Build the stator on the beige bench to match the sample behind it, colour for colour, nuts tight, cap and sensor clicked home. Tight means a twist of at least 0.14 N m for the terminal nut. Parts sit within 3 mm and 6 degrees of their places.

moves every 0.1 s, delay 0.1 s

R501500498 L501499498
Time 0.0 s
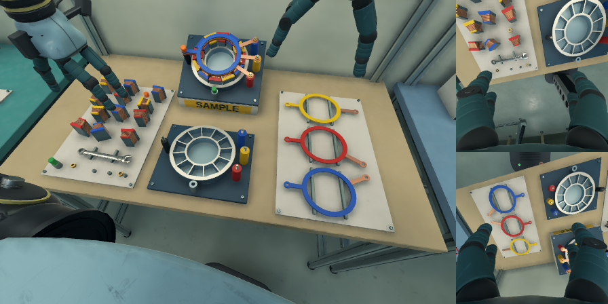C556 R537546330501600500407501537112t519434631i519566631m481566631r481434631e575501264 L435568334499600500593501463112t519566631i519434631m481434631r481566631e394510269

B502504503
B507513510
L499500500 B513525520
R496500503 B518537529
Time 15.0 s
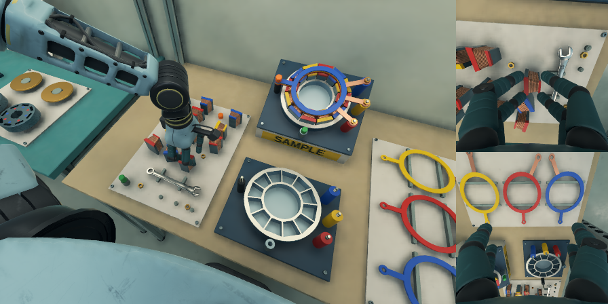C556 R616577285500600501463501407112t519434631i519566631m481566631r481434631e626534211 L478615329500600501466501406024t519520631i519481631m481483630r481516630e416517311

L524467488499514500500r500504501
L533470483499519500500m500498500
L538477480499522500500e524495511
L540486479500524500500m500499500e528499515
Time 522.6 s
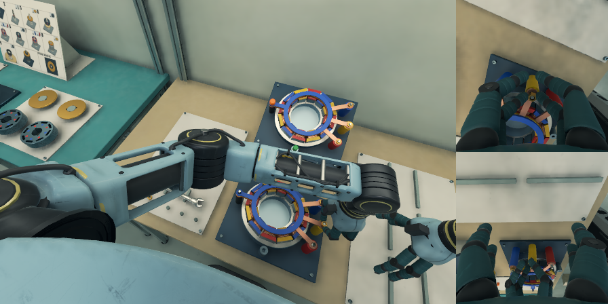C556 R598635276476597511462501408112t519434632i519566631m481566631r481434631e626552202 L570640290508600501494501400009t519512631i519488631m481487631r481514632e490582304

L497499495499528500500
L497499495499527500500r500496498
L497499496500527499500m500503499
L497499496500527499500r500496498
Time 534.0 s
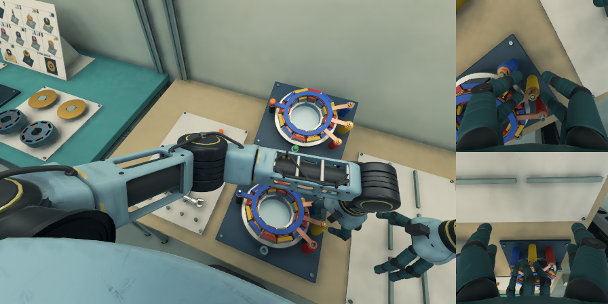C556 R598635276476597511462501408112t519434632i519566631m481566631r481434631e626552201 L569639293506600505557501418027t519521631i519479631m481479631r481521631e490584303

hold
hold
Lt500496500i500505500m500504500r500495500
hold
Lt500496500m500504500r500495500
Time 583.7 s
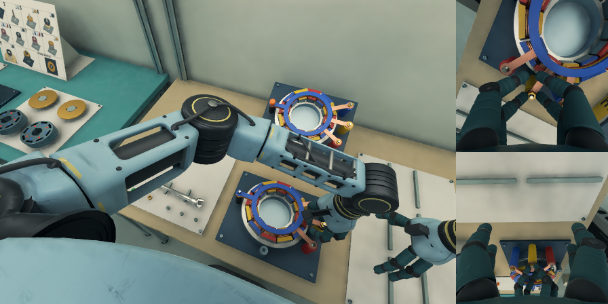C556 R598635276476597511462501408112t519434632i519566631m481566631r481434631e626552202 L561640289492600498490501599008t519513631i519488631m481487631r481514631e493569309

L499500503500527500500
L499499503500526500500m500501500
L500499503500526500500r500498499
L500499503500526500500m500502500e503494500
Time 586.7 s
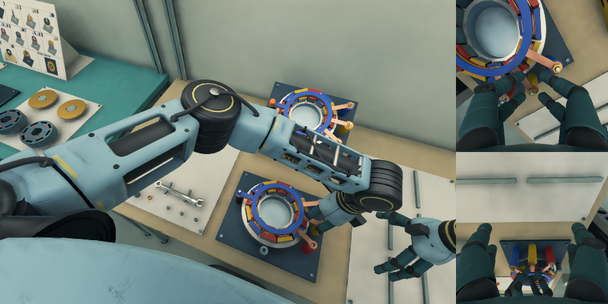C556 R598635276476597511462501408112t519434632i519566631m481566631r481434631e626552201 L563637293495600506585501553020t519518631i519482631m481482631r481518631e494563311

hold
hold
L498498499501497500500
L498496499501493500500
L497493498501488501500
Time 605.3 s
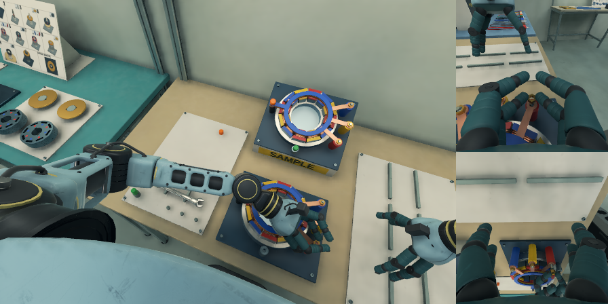C556 R598635276476597511462501408112t519434632i519566631m481566631r481434631e626552201 L558633277581535453450500413008t519513630i519489630m481487630r481513630e438598307

L498502500
L498502499
L498502499
hold
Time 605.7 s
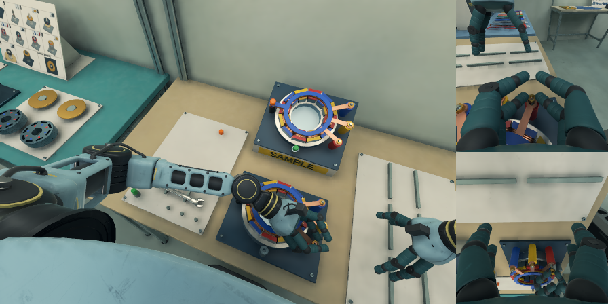C556 R598635276476597511462501408112t519434632i519566631m481566631r481434631e626552201 L558634277581535453450500413008t519513630i519489630m481487630r481513630e438598307

hold
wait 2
L500500499
hold
L499501499
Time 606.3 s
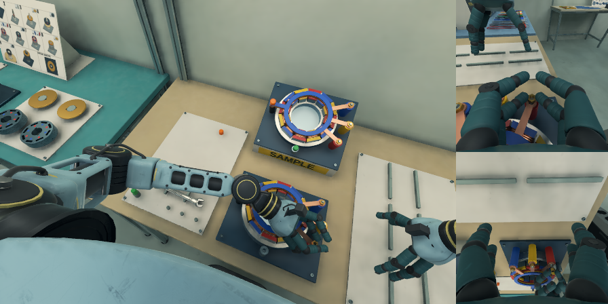C556 R598635276476597511462501408112t519434632i519566631m481566631r481434631e626552201 L558634277581535453450500413008t519513630i519489630m481487630r481513630e438598306

hold
L499501499
hold
hold
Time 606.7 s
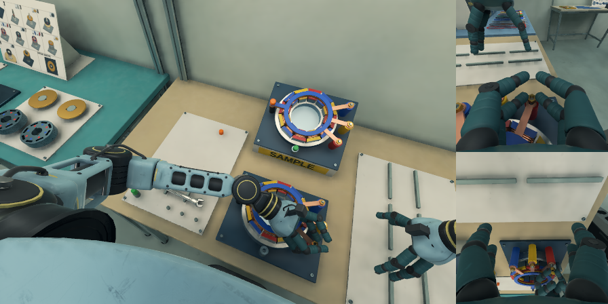C556 R598635276476597511462501408112t519434632i519566631m481566631r481434631e626552201 L558635277581535453450500413008t519513630i519489630m481487630r481513630e438598306

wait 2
L499500500
L499501500
hold
L499501499
L499501499
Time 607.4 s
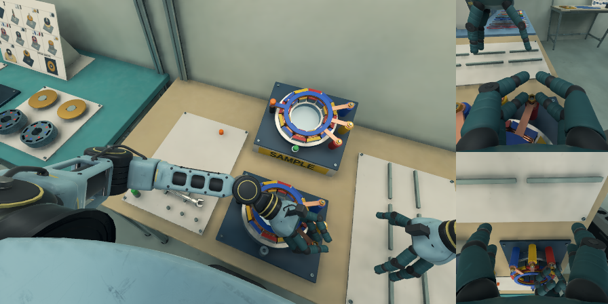C556 R598635276476597511462501408112t519434632i519566631m481566631r481434631e626552201 L558635277581535453450500413008t519513630i519489630m481487630r481513630e438599306

hold
L498502500m500502500
hold
hold
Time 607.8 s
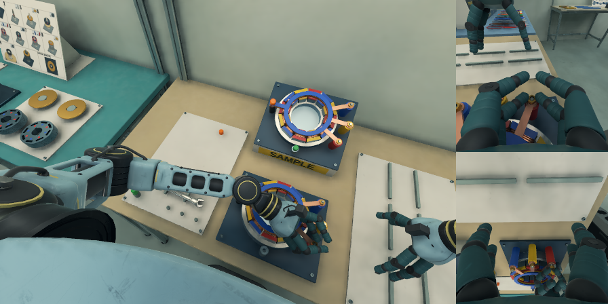C556 R598635276476597511462501408112t519434632i519566631m481566631r481434631e626552201 L558636277581535453450500413008t519513630i519489630m481488630r481513630e438599306

Lt500499500
L499500499
hold
Lm500502499
hold
Lt500502501i500498500m500499500r500501500
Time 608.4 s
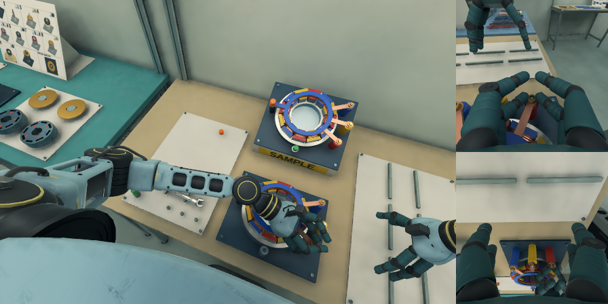C556 R598635276476597511462501408112t519434632i519566631m481566631r481434631e626552201 L558636277581535453450500413007t519512630i519489630m481487630r481513630e438599306

Lt500506501i500494501m500495501r500505501
Lt500509501i500491501m500492501r500508501
Li500492501
hold
hold
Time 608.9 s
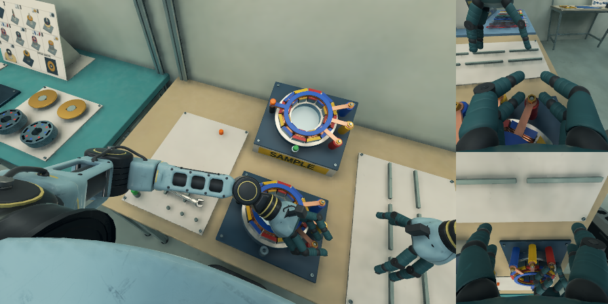C556 R598635276476597511462501408112t519434632i519566631m481566631r481434631e626552201 L558636277581535453450500413025t519521631i519480631m481480631r481520631e438599306

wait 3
L499499500500499501500
L499499500501498502500
L499499500502497504500
L499499499504496505500
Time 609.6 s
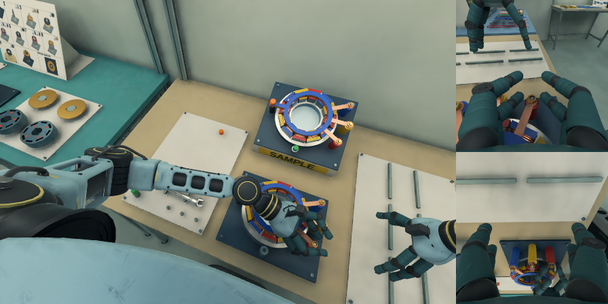C556 R598635276476597511462501408112t519434632i519566631m481566631r481434631e626552201 L558636277581536454451500413026t519521631i519479631m481479631r481521631e438598306

L500498498505495507500
L500497498505493509500e507483517
L500496497505492510500e506492508
L500496498505491511500e503503498
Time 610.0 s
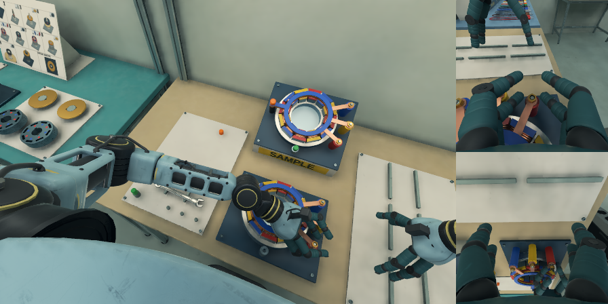C556 R598635276476597511462501408112t519434632i519566631m481566631r481434631e626552201 L559636277580545461456500410026t519521631i519479631m481479631r481521631e440593312

L501496499505489512500e503512490
L502497500505488512500
L502497500505488513500
L502498500505488513500
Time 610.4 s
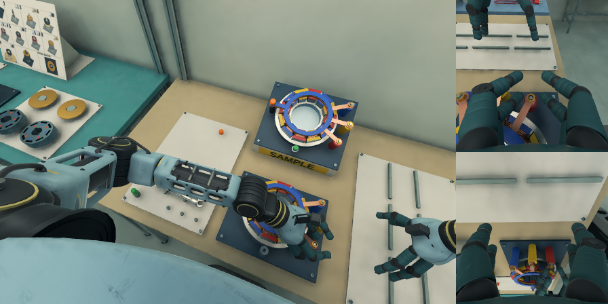C556 R598635276476597511462501408112t519434632i519566631m481566631r481434631e626552201 L559635276577557471465500406026t519521631i519479631m481479631r481521631e442597308

L502498500504487513500
L502499500504487514500
L502499500504486515500
L502499500503485516500
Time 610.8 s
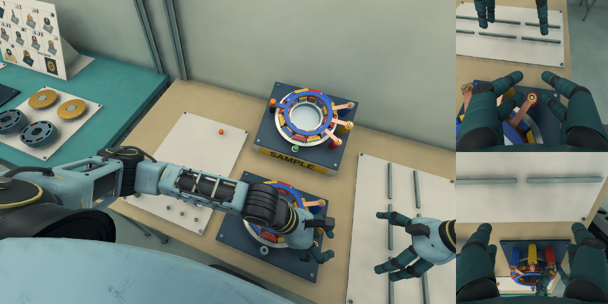C556 R598635276476597511462501408112t519434632i519566631m481566631r481434631e626552201 L560636277572567482476500403026t519521631i519479631m481479631r481521631e445600306

L502499500503483517500
L503500500502482518500
L503500500501482519500
L503500500500482519500
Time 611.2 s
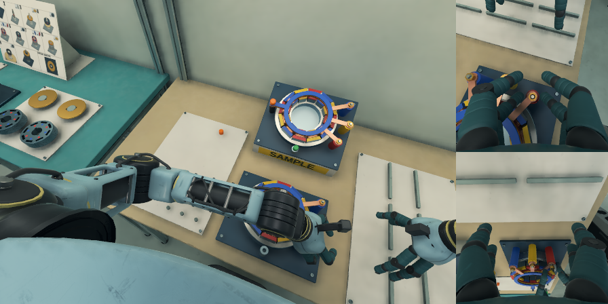C556 R598635276476597511462501408112t519434632i519566631m481566631r481434631e626552201 L560636278559581497496500400026t519521631i519479631m481479631r481521631e457603302

L502500500500482519500
L502501501499482519500
L502501501498482518500
L501501501497483517500t500499500i500501500m500501500r500499500
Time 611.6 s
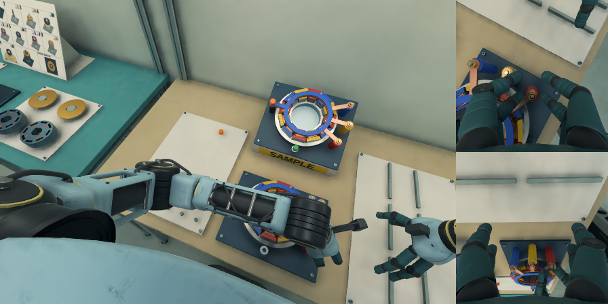C556 R598635276476597511462501408112t519434632i519566631m481566631r481434631e626552202 L561637279541591506515500401026t519521631i519479631m481479631r481521631e468603298

L500501501497484515500t500497499i500505498m500505498r500495498
L500501501497485514500t500497500i500503500m500503500r500497500e526493492
L500501502497486512500t500498500i500504499m500505499r500496499
L500501502497488511500t500501500i500499500m500499500r500501500
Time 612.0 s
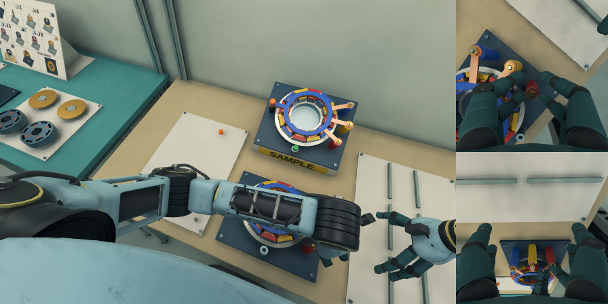C556 R598635276476597511462501408112t519434632i519566631m481566631r481434631e626552202 L561638279525596508530500405021t519519631i519482630m481482631r481518630e475602296

L500502501496489509500t500499500i500499500m500499500r500500501
L500503501497491508500
L499504501497492506500t500499500
L498504501498493505500
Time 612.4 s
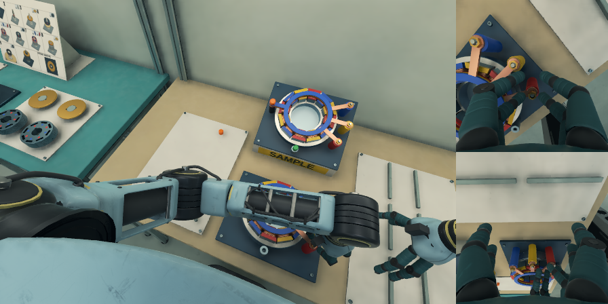C556 R598635276476597511462501408112t519434632i519566631m481566631r481434631e626552202 L561639280513599507543501410020t519518631i519482631m481482631r481518631e481600293

L498503500498494504500
L498502500498495503500
L499501500
L499501500499498501500
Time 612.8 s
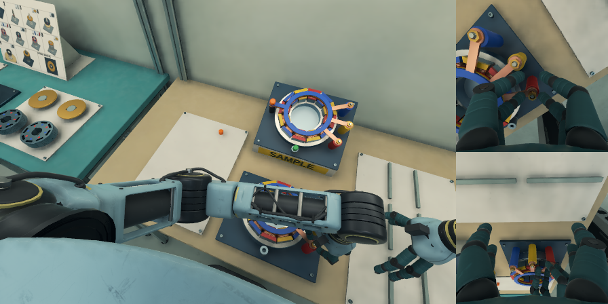C556 R598635276476597511462501408112t519434632i519566631m481566631r481434631e626552202 L561640280508600505548501412020t519518631i519482631m481482631r481518632e482600292

L499501500500499501500
hold
hold
hold
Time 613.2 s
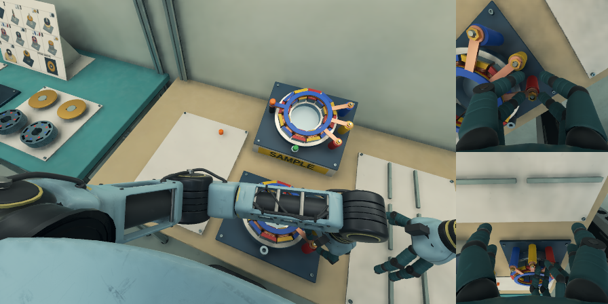C556 R598635276476597511462501408112t519434632i519566631m481566631r481434631e626552202 L561640280506600505549501413020t519518631i519482631m481482631r481518632e483600292

Lt500496500i500504500m500504500r500495499
hold
Lt500496500
Lt499500500i500499500m500501500r500499500
Lt500498499i500504499m500504499r500494498
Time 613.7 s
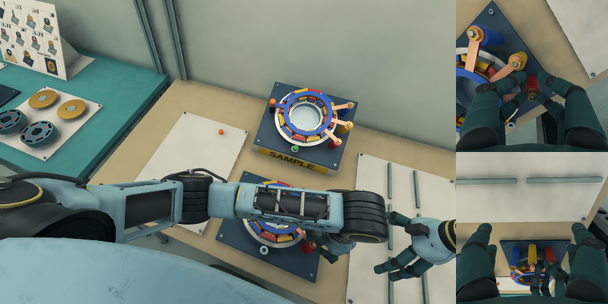C556 R598635276476597511462501408112t519434632i519566631m481566631r481434631e626552202 L561640280506600505549501413013t518514631i519485631m481485631r481515631e483600292

Lt500498499m500505498
L498499500t500497499i500506498m500505498r500493498
hold
Lt500498500m500504499
Li500501500
hold
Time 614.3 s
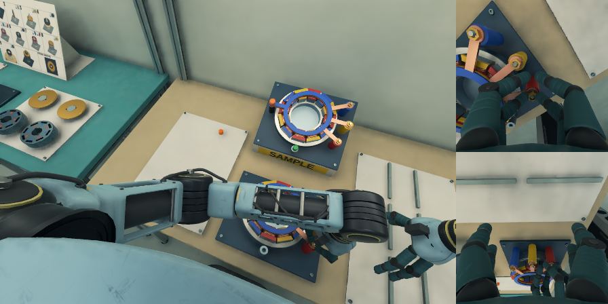C556 R598635276476597511462501408112t519434632i519566631m481566631r481434631e626552202 L560640280506600505549501413004t518511630i519491629m481488630r481514631e482600292

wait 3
L499499499500505500500
L500499498500510500500
L500499497500517500500
L500499496500522500500t500502501i500497502m500500501r500499500
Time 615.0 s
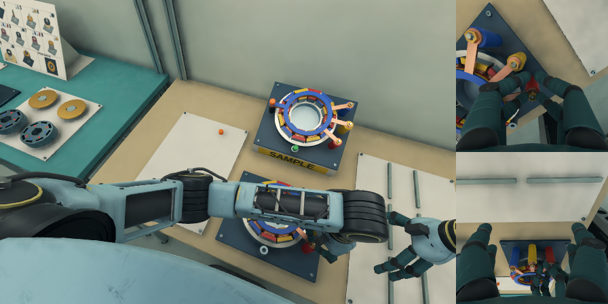C556 R598635276476597511462501408112t519434632i519566631m481566631r481434631e626552202 L561640280507600504542501409004t519510630i519491629m481488630r481513631e483599293

L500499495500525500500
L500498495500527500500m500500501
L499499495500528500500r500498500
L499499495499528500500
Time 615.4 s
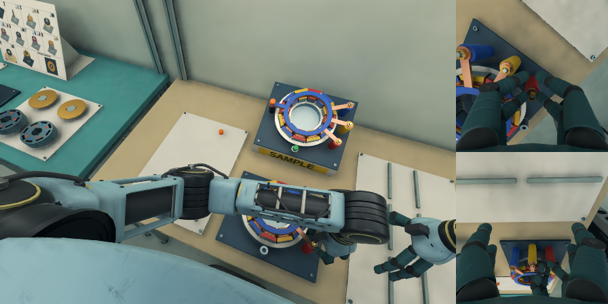C556 R598635276476597511462501408112t519434632i519566631m481566631r481434631e626552202 L561640278507600502515501401008t519512631i519488631m481486632r481514632e483598294

L499500495499527500500r500497499e501492509
L499500496500527500500m500503499
L498501496500527500500
L498501496500527500500r500497499
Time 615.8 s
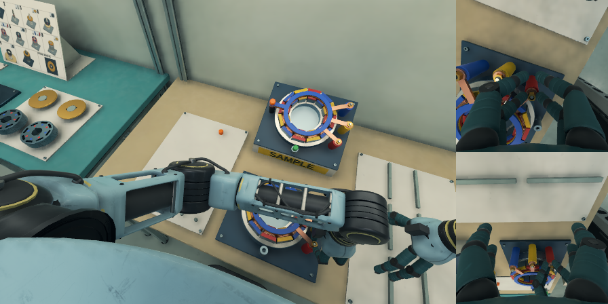C556 R598635276476597511462501408112t519434632i519566631m481566631r481434631e626552202 L562640277508600500490501401008t519512631i519488631m481486632r481514632e483596296

L497501496499527500500m500503499r500496499
L497500496499527499500
L497500496500528499500m500503498
L497500496500528500500r500495498
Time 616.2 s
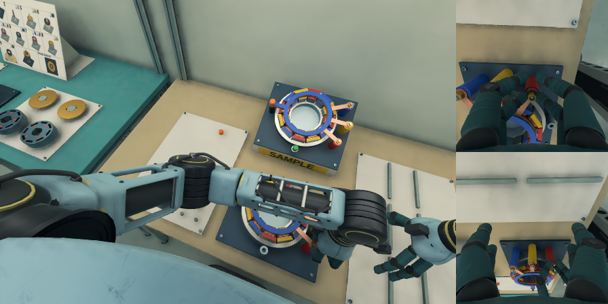C556 R598635276476597511462501408112t519434632i519566631m481566631r481434631e626552202 L561641276508600497461501408008t519512631i519488631m481487631r481514632e484594298

L497500495500528500500m500503499
L497499496500527500500
L496499496500527500500
L496499497500527500500
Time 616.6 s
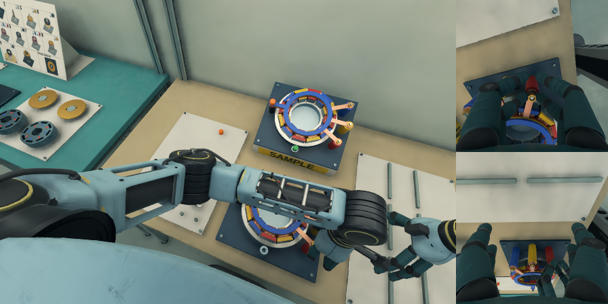C556 R598635276476597511462501408112t519434632i519566631m481566631r481434631e626552202 L561641274506600495433501426008t519512631i519488631m481487631r481513631e484592300

L495499497500527500500r500495498
L495499497500527500500
L495499497499527500500m500503499
L495499498500527500500
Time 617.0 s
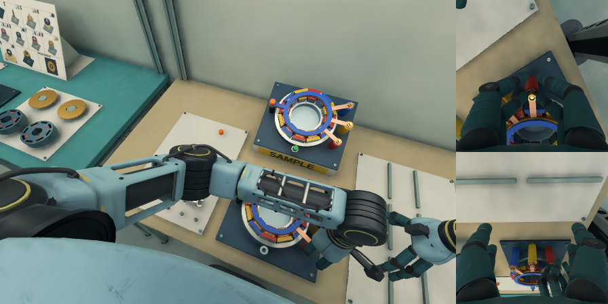C556 R598635276476597511462501408112t519434632i519566631m481566631r481434631e626552202 L559641273505600494414501448008t519512631i519488631m481487631r481513631e484591302

L495499498500527500500m500504499e503490507
L495499498500528500500r500495498
L495499498500528500500
L494499499500528500500r500494498
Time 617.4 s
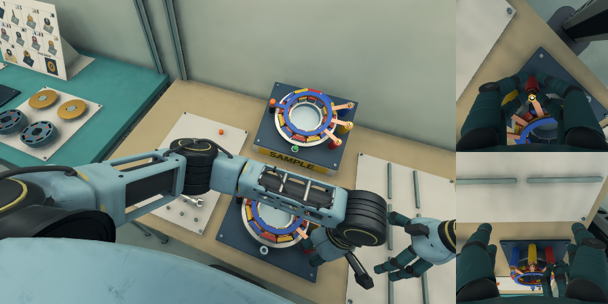C556 R598635276476597511462501408112t519434632i519566631m481566631r481434631e626552202 L558641273503600493403501476008t519512631i519488631m481487631r481513631e485588304

L495498499500527500500
L495498499500527500500
L495498500500527500500
L494498500500527500500
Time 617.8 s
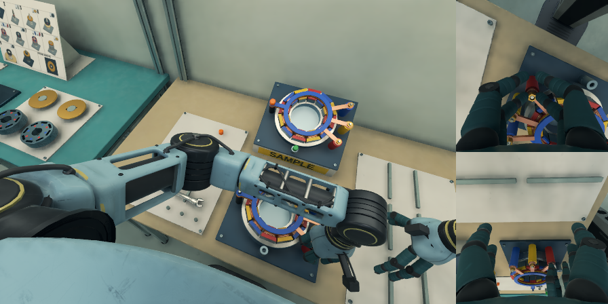C556 R598635276476597511462501408112t519434632i519566631m481566631r481434631e626552202 L557641272501600492400501502008t519512631i519488631m481487631r481513631e485587305

L494498501500527500500
L495499501500527500500
L495499501500527501500m500504498
L495499501500528500500r500493498
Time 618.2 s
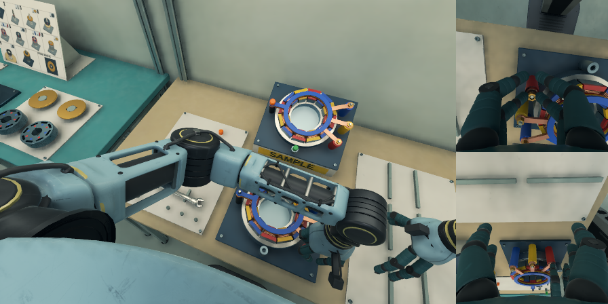C556 R598635276476597511462501408112t519434632i519566631m481566631r481434631e626552202 L555640273498600492406501534008t519512631i519488631m481487632r481513631e486584306

L495499501500528500500
L495499502500528500500
L495499502500527500500m500505498
L496500502500527500500
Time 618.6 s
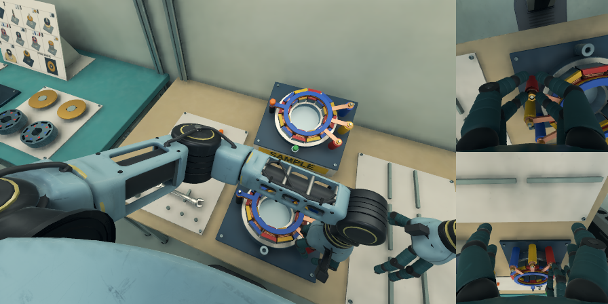C556 R598635276476597511462501408112t519434632i519566631m481566631r481434631e626552201 L554640273496600493420501560008t519512631i519488631m481487631r481513631e486582307

L496500502500527500500
L496500502500527500500
L496499502500527500500r500494497
L497499502500527500500
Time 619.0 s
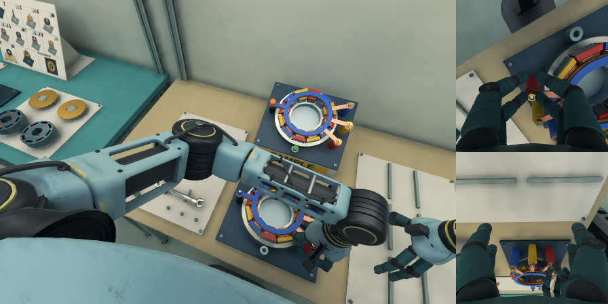C556 R598635276476597511462501408112t519434632i519566631m481566631r481434631e626552201 L553640274494600494441501581008t519512631i519488631m481487631r481513631e487581308

L497499503500528500500
L497499503500528500500
L497499503501528500500m500505498
L498499503501527500500
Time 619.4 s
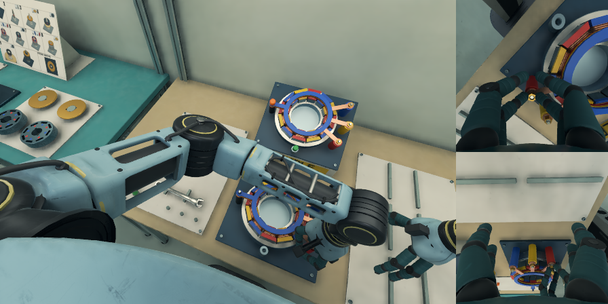C556 R598635276476597511462501408112t519434632i519566631m481566631r481434631e626552201 L552641275492600496467501595008t519512631i519488631m481487631r481513631e487579309

L498499503500527500500
L499499504500527500500e503490503
L499499504500527499500
L499499504500527499500m500506498r500493498
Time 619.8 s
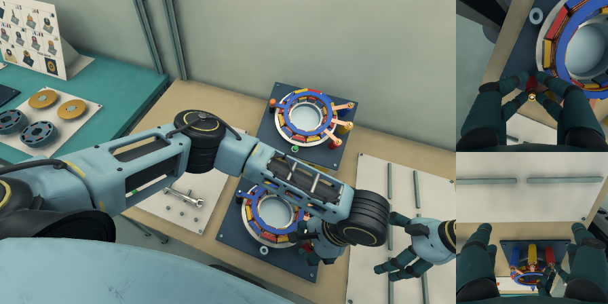C556 R598635276476597511462501408112t519434632i519566631m481566631r481434631e626552201 L552641277492600499496501600008t519512631i519488631m481487631r481513631e488576310

L500499504500527500500
L500500503500527500500
L500500503500528500500
L500500503500528500500
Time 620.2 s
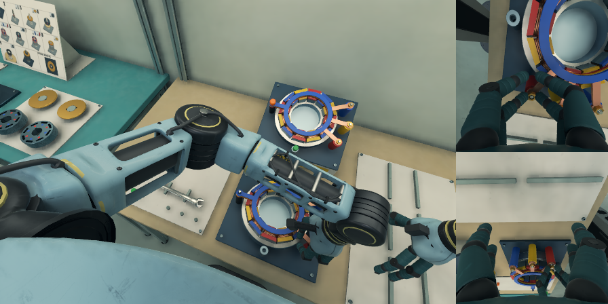C556 R598635276476597511462501408112t519434632i519566631m481566631r481434631e626552201 L552641278492600501525501597008t519512631i519488631m481487631r481513631e489574310

L500499503500528500500
L500499503500527500500
L501500503500527500500
L501500503500527499500
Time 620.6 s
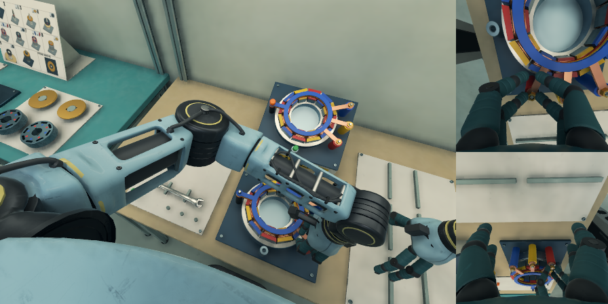C556 R598635276476597511462501408112t519434632i519566631m481566631r481434631e626552201 L552641279492600503550501587008t519512631i519488631m481487631r481513631e489573311

L501500503500527499500
L501499502500527500500
L502499502500527500500
L502499502500527500500m500507498
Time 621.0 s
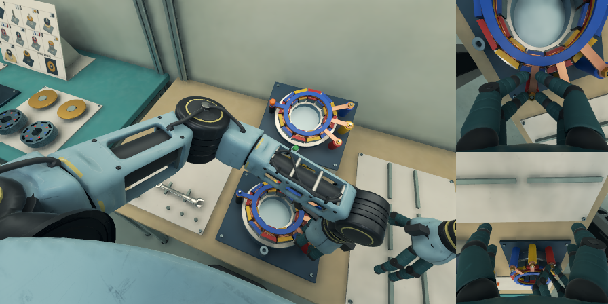C556 R598635276476597511462501408112t519434632i519566631m481566631r481434631e626552201 L553641280494600505573501569008t519512631i519488631m481487631r481513631e489571311

L502499502500527500500
L502499502500527500500
L503500501500527500500
L503500501500528499500
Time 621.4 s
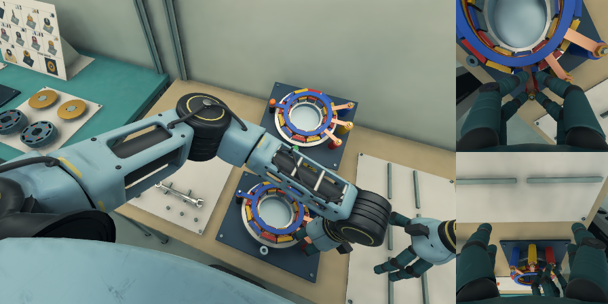C556 R598635276476597511462501408112t519434632i519566631m481566631r481434631e626552201 L554641281495600507589501545008t519512631i519488631m481487631r481512631e490570311

L503500501500528499500
L502499500500527499500
L502499500500522500500e503493501
L501499500500517500500
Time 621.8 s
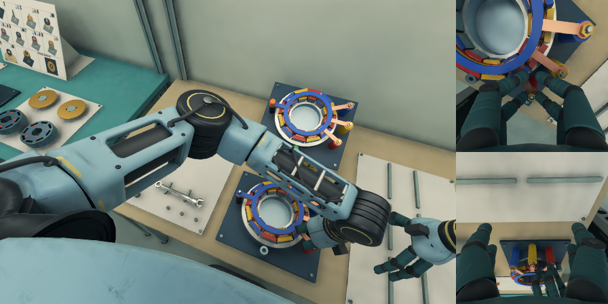C556 R598635276476597511462501408112t519434632i519566631m481566631r481434631e626552201 L556641282498600507599501514008t519512631i519488631m481487631r481512631e490568312

hold
Lr500494497
hold
hold
